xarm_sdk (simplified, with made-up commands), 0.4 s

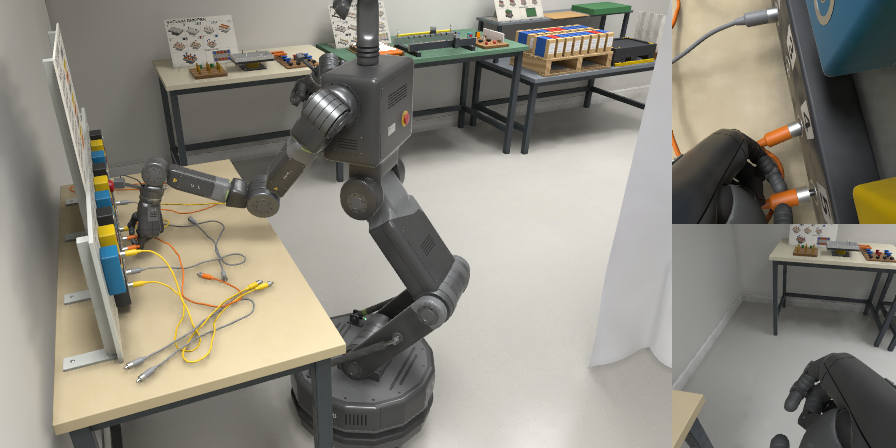R 426 -306 236, 43 36 -83, 64 -77 0, 12, tips 17 28 106, 17 66 108, 6 44 74, -10 40 66, -21 39 60. L 520 459 47, 71 4 -70, 65 -41 64, 2, tips 15 -35 106, 18 -58 109, 7 -45 63, -10 -43 55, -22 -42 51. Base. Camera -662 1483 880, 40 -78 -48, -89 -45 -2
right.set_servo_cartesian([426.3, -306.3, 235.9, -179.9, -34.1, 39.7])
right.set_gripper_position(108)
right.move_thumb(17.3, 27.8, 106.2)
right.move_index(17.3, 66.0, 108.0)
right.move_middle(6.5, 43.9, 73.6)
right.move_ring(-10.0, 40.1, 66.0)
right.move_little(-21.1, 39.0, 59.6)
left.set_servo_cartesian([520.2, 458.9, 47.4, 137.4, -18.4, 73.9])
left.set_gripper_position(14)
left.move_thumb(14.9, -35.0, 106.1)
left.move_index(18.1, -58.1, 108.8)
left.move_middle(6.8, -44.9, 62.5)
left.move_ring(-10.2, -43.4, 55.4)
left.move_little(-21.9, -41.9, 50.6)
base.move(0.0, 0.0, 0.0)

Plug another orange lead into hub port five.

right.set_servo_cartesian([427.3, -304.9, 235.9, -180.0, -33.9, 39.7])
right.set_gripper_position(110)
right.move_thumb(16.8, 28.2, 106.1)
right.move_index(17.2, 65.8, 107.9)
right.move_middle(6.5, 44.1, 73.3)
right.move_ring(-10.0, 40.1, 65.5)
right.move_little(-20.9, 38.9, 59.7)
left.set_servo_cartesian([527.7, 471.3, 49.9, 137.0, -19.2, 71.4])
left.set_gripper_position(0)
left.move_thumb(19.9, -53.0, 95.3)
left.move_index(23.1, -38.2, 95.8)
left.move_middle(6.8, -45.0, 62.5)
left.move_ring(-10.4, -43.6, 54.9)
left.move_little(-21.2, -40.9, 51.6)
base.move(-0.1, -0.1, 0.0)
